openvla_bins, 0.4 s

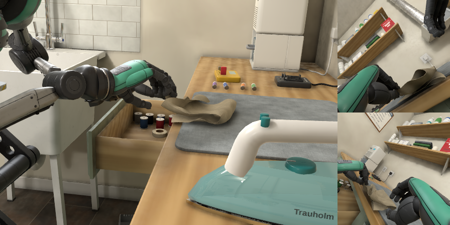R -37 -34 811, 51 52 69, 53 -82 23, 23, tips 15 28 124, 21 66 125, 4 66 125, -13 66 122, -27 68 110. L 8 -48 991, 88 47 4, -46 83 32, 0, tips 14 -41 126, 23 -50 126, 4 -47 126, -12 -47 122, -28 -49 109. Camera 471, 3 -95 -31

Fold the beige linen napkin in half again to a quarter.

129 131 136 133 127 121 101 128 121 128 128 135 128 128 135 128 128 136 128 128 136 128 128 128 127 128 128 128 0 128 128 128 128 128 128 128 128 128 128 128 128 128 128 128
